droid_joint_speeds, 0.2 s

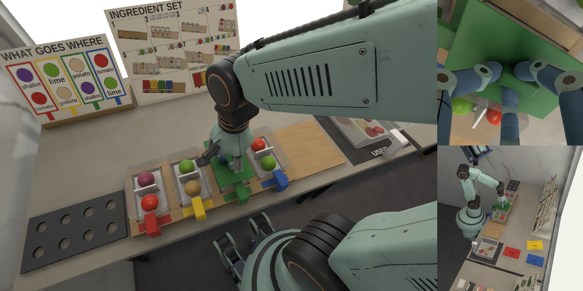R joints -9 -20 136 -3 52 20, 239 36 87, 2 0 -100, 99 -16 2, 14, tips 0 -17 145, 12 7 146, -13 7 146. Torso joints 180. Base. Head -29 57. Camera 39 177 528, 47 -26 -84, -48 -88 0

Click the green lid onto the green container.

[0.01, -0.03, -0.04, 0.00, 0.07, -0.01, 0.84, 0.000, 0.000, 0.000, 0.000, 0.000, 0.000, 0.000, 0.000, 0.000, 0.000, 0.000, 0.000, 0.00, 0.00, 0.00]
